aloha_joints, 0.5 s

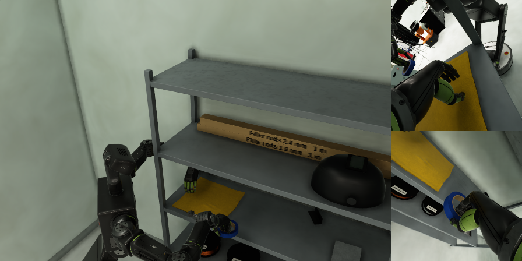R joints 101 56 -102 117 -108 45 -154, 494 -144 90, 15 2 -99, 73 67 13, 10, tips 16 30 124, 16 56 126, 4 54 125, -13 60 121, -28 51 110. L joints 89 59 -90 86 -54 90 82, 433 283 51, 5 -3 -100, 54 84 0, 42, tips 15 -19 124, 21 -76 125, 4 -76 125, -12 -76 122, -27 -78 109. Torso joints 422. Camera 119 -1385 1371, 19 86 -48, 97 -23 -4
[1.547, 1.033, -1.576, 1.498, -0.935, 1.568, 1.436, 0.44, 0.015, -0.019, 0.124, 0.021, -0.076, 0.125, 0.004, -0.076, 0.125, -0.012, -0.076, 0.122, -0.027, -0.078, 0.109, 1.768, 0.979, -1.774, 2.035, -1.883, 0.786, -2.695, 0.10, 0.016, 0.030, 0.124, 0.016, 0.056, 0.126, 0.004, 0.054, 0.125, -0.013, 0.060, 0.121, -0.028, 0.051, 0.110, 0.422]

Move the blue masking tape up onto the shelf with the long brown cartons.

[1.563, 1.048, -1.563, 1.691, -0.930, 1.540, 1.523, 0.44, 0.015, -0.018, 0.124, 0.021, -0.075, 0.126, 0.004, -0.076, 0.125, -0.012, -0.076, 0.122, -0.027, -0.078, 0.109, 2.000, 1.063, -1.656, 2.079, -1.623, 1.038, -2.700, 0.00, 0.016, 0.060, 0.112, 0.019, 0.035, 0.117, 0.005, 0.044, 0.121, -0.013, 0.057, 0.120, -0.028, 0.051, 0.110, 0.423]
